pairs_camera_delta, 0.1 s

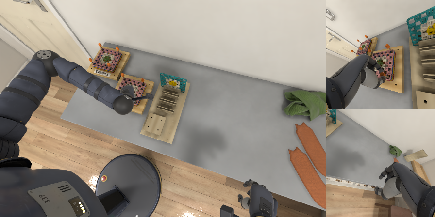R 280 289 515, 5 35 93, 58 -78 26, 15, tips 15 26 124, 15 68 126, 6 43 74, -10 40 66, -22 39 59. L -151 -50 764, 4 32 95, 26 91 -32, 2, tips 15 -34 123, 16 -59 124, 7 -43 68, -10 -40 61, -21 -40 55. Base. Camera 794, -5 -35 -93

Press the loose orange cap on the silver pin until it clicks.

R: position x=+0 y=+0 z=+0 grip=+1 thumb thumb_x=+0 thumb_y=+0 thumb_z=+0 index index_x=+0 index_y=+0 index_z=+0 middle middle_x=+0 middle_y=+0 middle_z=+0 ring ring_x=+0 ring_y=+0 ring_z=+0 little little_x=+0 little_y=+0 little_z=+0 | L: position x=+0 y=+0 z=+0 grip=-2 thumb thumb_x=+1 thumb_y=-6 thumb_z=-2 index index_x=+0 index_y=+6 index_z=-2 middle middle_x=+0 middle_y=+0 middle_z=-3 ring ring_x=+0 ring_y=+0 ring_z=-2 little little_x=+0 little_y=+0 little_z=-2 | base forward=+0 left=+0 turn_left=+0.0
